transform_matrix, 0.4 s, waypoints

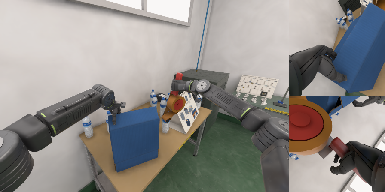R 699 -482 450, 92 -37 -13, 36 93 -8, 0, tips 9 16 104, 17 32 89, 4 24 67, -7 21 69, -16 27 73. L 661 -105 333, 1 0 -100, -90 44 -1, 59, tips 13 -1 104, 18 -71 106, 3 -76 105, -10 -74 102, -23 -76 91. Base. Head -23 24. Camera 139 -39 684, 84 -36 -41, -39 -92 0
right matrix: -0.149 0.361 0.920 0.699 -0.030 0.929 -0.369 -0.482 -0.988 -0.083 -0.128 0.450; gripper: 0.000; thumb: 0.009 0.016 0.104; index: 0.017 0.032 0.089; middle: 0.004 0.024 0.067; ring: -0.007 0.021 0.069; little: -0.016 0.027 0.073
left matrix: -0.439 -0.899 0.007 0.661 -0.899 0.439 0.000 -0.105 -0.003 -0.007 -1.000 0.333; gripper: 0.059; thumb: 0.013 -0.001 0.104; index: 0.018 -0.071 0.106; middle: 0.003 -0.076 0.105; ring: -0.010 -0.074 0.102; little: -0.023 -0.076 0.091
base: 0.000 0.000 0.000
head: -0.405 0.414

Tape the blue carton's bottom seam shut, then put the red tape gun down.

right matrix: -0.155 0.361 0.920 0.699 -0.029 0.929 -0.369 -0.482 -0.987 -0.084 -0.134 0.450; gripper: 0.001; thumb: 0.008 0.021 0.105; index: 0.017 0.027 0.086; middle: 0.004 0.025 0.066; ring: -0.007 0.020 0.066; little: -0.013 0.024 0.067
left matrix: -0.439 -0.898 0.001 0.661 -0.898 0.439 0.002 -0.106 -0.002 0.000 -1.000 0.313; gripper: 0.038; thumb: 0.013 -0.010 0.104; index: 0.018 -0.066 0.106; middle: 0.003 -0.073 0.105; ring: -0.010 -0.067 0.102; little: -0.023 -0.069 0.091
